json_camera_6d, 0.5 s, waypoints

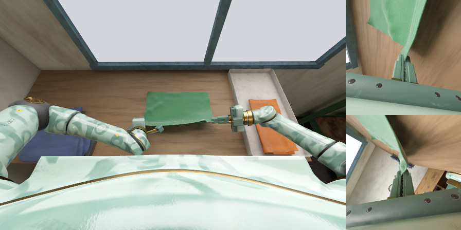R 195 26 605, -94 9 33, 19 94 27, 2. L -152 46 622, -15 -23 96, 1 97 23, 2. Base. Head 0 64. Camera 1426, 0 -44 -90
{"right": {"position": [0.195, 0.026, 0.605], "rotation": [0.288, -0.321, 0.902, 0.191, 0.942, 0.275], "gripper": 0.002}, "left": {"position": [-0.152, 0.046, 0.622], "rotation": [0.989, -0.042, 0.144, 0.008, 0.973, 0.229], "gripper": 0.002}, "base": [0.000, 0.000, 0.000], "head": [-0.001, 1.118]}

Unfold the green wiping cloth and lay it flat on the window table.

{"right": {"position": [0.195, 0.061, 0.607], "rotation": [0.320, -0.358, 0.877, 0.230, 0.927, 0.295], "gripper": 0.002}, "left": {"position": [-0.152, 0.087, 0.626], "rotation": [0.992, -0.045, 0.120, 0.012, 0.966, 0.258], "gripper": 0.000}, "base": [0.000, 0.000, 0.000], "head": [-0.001, 1.118]}
